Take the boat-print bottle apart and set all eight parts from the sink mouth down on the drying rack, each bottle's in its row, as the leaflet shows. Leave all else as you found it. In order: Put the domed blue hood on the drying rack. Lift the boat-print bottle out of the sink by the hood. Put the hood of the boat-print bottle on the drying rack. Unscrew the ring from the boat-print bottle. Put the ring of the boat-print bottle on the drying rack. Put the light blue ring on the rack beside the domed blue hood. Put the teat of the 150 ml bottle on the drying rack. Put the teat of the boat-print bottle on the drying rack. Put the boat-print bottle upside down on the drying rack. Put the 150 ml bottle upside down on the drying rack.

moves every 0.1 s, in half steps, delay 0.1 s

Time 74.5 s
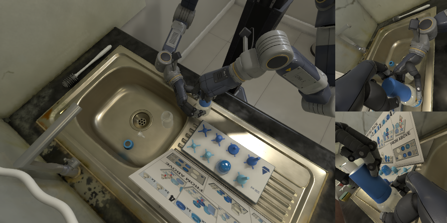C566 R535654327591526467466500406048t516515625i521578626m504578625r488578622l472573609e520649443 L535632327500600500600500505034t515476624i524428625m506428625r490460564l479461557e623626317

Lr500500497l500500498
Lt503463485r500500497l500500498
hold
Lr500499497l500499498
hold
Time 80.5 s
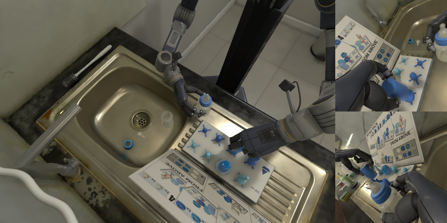C566 R535654327591526467466500406048t515514624i521578626m504578625r488578622l473573609e520649443 L559639286497600501597503523035t515478624i523428625m506428625r490457556l478458551e640631325

L500516503e505506509
L501520501e506508510
L501522501e502510511
L501522501e501510513
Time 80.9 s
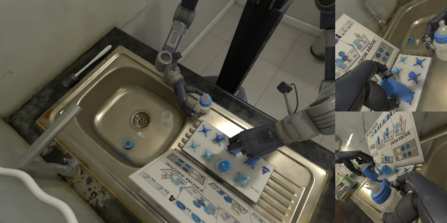C566 R535654327591526467466500406048t515514624i521578626m504578625r488578622l473573609e520649443 L559641286497600501597503523035t515478624i523428625m506428625r490457556l478458551e641632327

L501520501e501508510
L500512503
hold
hold
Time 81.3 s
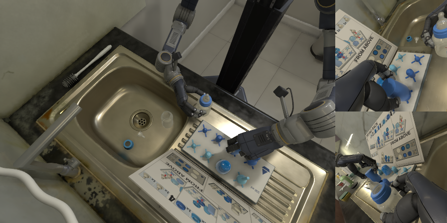C566 R535654327591526467466500406048t515514624i521578626m504578625r488578622l473573609e520649443 L560646286497600501597503523035t515478624i523428625m506428625r490457556l478458551e641634329

hold
L500502503
Rt503541488m501486496r500494499 L500504503
L501506501
L501508501
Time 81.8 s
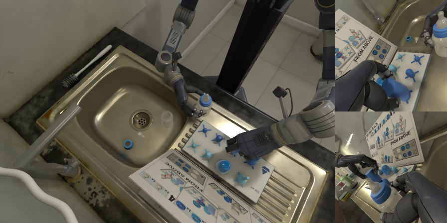C566 R535654327591526467466500406048t515514624i521578626m504578625r488578622l473573609e520649443 L559647286497600501597503523035t515478624i523428625m506428625r490457556l478458551e641634329

L503508503
L501508504
L500506503
L500506503
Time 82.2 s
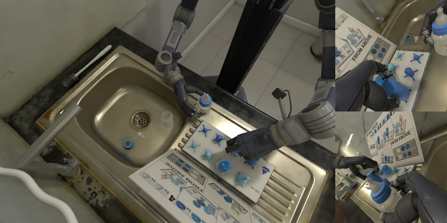C566 R535654327591526467466500406048t516514624i521578626m505578625r488578621l473573609e520649443 L560649286497600501597503523035t515478624i523428625m506428625r490457556l478458551e641635331

L500508503t501483496i499508498
L501508501
L501508501500500503500
L500506503
